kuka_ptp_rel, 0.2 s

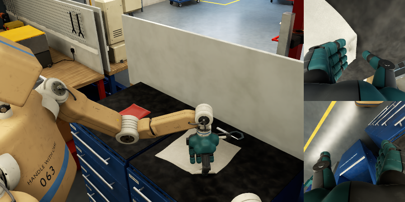R joints 56 16 62 19 -117 -80, 661 -242 179, 0 0 -100, 0 100 0, 156, tips 0 -96 181, 43 93 184, 14 93 184, -14 93 184, -43 93 184. L joints 39 21 70 -159 108 -80, 610 331 56, 1 1 -100, 10 -100 -1, 51, tips 0 40 180, 43 -36 184, 14 -36 184, -14 -36 184, -43 -36 184. Torso joints 743. Camera 522 -673 1001, -10 85 -52, 99 7 -7

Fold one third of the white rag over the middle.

L: PTP_REL {A1 -0.11, A2 -0.04, A3 -0.72, A4 -0.12, A5 -0.77, A6 -0.28}
L: GRIP(50.8)
